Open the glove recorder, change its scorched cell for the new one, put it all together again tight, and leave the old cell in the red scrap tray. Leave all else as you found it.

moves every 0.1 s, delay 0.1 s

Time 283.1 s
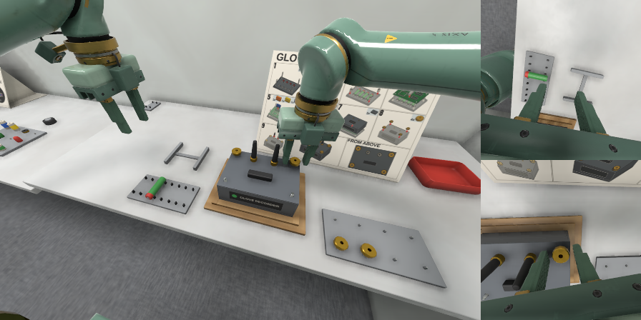C545 R533569319500600499600500491037e589511274 L439551331499600500527500596045e383520292

hold
hold
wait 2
R500499499500500500496
hold
R500499499500500500496
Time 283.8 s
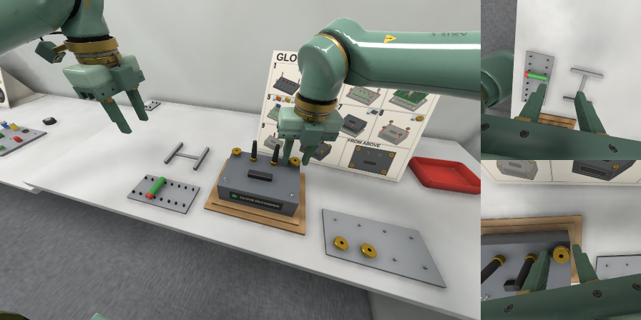C545 R533569319500600499600500491033e589511274 L439551331499600500527500596045e383520292

hold
R500500500500500500496
hold
R500499499500500500496
R500499499
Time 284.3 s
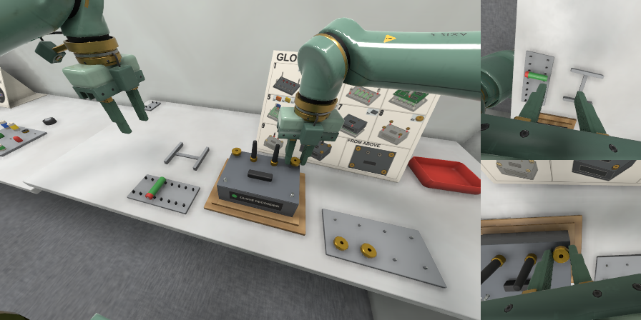C545 R533569319500600499600500491025e588511274 L439551331499600500527500596045e383520292

R500499499500500500496
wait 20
R500499499500499500500
R500499499500493500500
R500499499500487500500
R500499499500485500500
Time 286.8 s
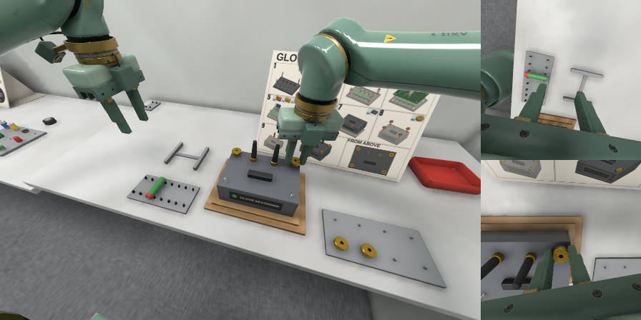C545 R533569319500600499600500501023e588511274 L439551331499600500527500596045e383520292

R500499499500485500500
R500499499500485500500
R500499499500485500500
R500499499500485500500
R500499499500485500500
